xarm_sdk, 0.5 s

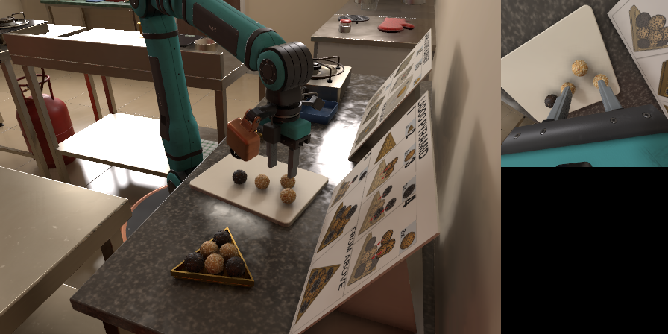R 470 179 83, 0 -1 -100, 88 48 0, 50. Camera 1147 -57 528, -82 20 -53, 25 97 -2
arm.set_servo_cartesian([470.4, 178.8, 82.7, -179.9, 0.4, 118.4])
arm.set_gripper_position(383)

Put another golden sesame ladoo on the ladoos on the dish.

arm.set_servo_cartesian([455.1, 199.4, 47.8, -179.9, -0.2, 120.0])
